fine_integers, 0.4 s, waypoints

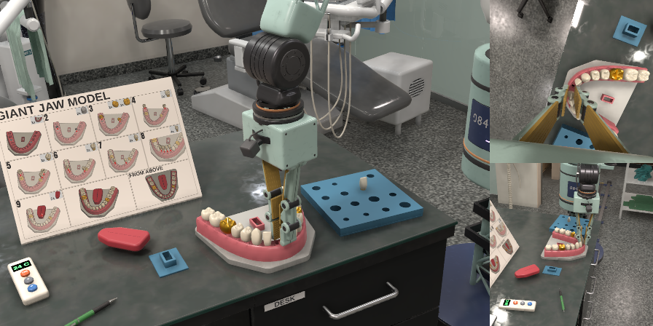R 813 158 73, 0 0 -100, 18 -98 0, 16. Base. Camera 1235 996 689, -35 -83 -45, -91 42 -6
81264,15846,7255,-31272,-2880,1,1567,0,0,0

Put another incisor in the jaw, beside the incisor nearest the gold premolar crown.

81264,15847,7255,-31273,-2881,-34,2897,7,1,-1
